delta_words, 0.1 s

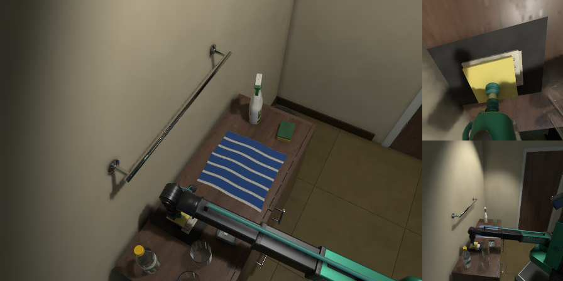R -188 1212 457, 0 100 0, 86 0 -51, 0. Camera 2062, -4 83 55, 100 5 0

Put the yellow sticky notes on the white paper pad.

R down 12 away 1 tipaway 0
